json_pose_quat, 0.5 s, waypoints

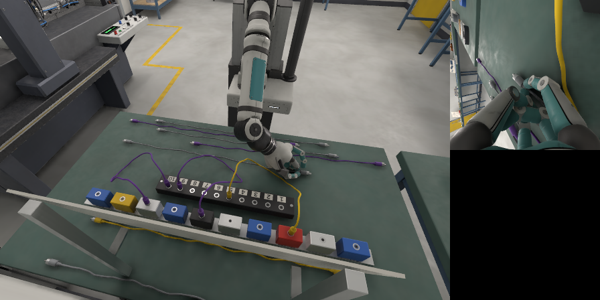R 562 237 14, -5 74 -67, -55 -58 -61, 22, tips 0 23 110, 9 -4 146, -16 -18 81, -7 8 146, -23 -8 146. Base. Camera 1047 88 619, -65 -15 -75, -22 97 0
{"arm": {"position": [0.562, 0.237, 0.014], "rotation": [0.384, -0.877, 0.251, 0.138], "gripper": 0.022, "thumb": [0.000, 0.023, 0.110], "index": [0.009, -0.004, 0.146], "middle": [-0.016, -0.018, 0.081], "ring": [-0.007, 0.008, 0.146], "little": [-0.023, -0.008, 0.146]}, "base": [0.000, 0.000, 0.000]}

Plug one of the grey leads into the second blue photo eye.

{"arm": {"position": [0.561, 0.237, 0.012], "rotation": [0.384, -0.879, 0.248, 0.135], "gripper": 0.018, "thumb": [0.000, 0.028, 0.100], "index": [0.002, 0.002, 0.139], "middle": [-0.013, -0.017, 0.093], "ring": [0.001, 0.002, 0.139]}}
